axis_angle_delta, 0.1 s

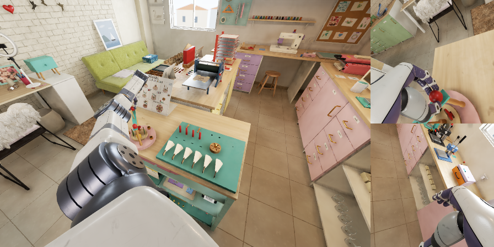R 514 -137 423, 0 0 -100, 96 -29 0, 96, tips 15 -12 123, 21 106 124, 4 106 125, -13 107 122, -28 104 102. L 291 841 210, 1 -4 -100, 82 -57 3, 17, tips 14 -31 124, 24 -63 125, 6 -63 125, -10 -42 56, -22 -41 51. Head 51 42. Camera 103 65 719, 47 58 -67, 77 -63 0

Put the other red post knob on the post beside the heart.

right position: 0.0 0.0 0.0
left position: 0.0 0.0 -0.2; rotation: -0.64 -0.77 -0.01 0.5; gripper: 0.3; thumb: 0.1 -1.3 -0.4; index: -0.1 0.6 -0.2; middle: -0.1 0.6 -0.3; ring: 0.0 0.0 0.0; little: 0.0 0.0 0.0
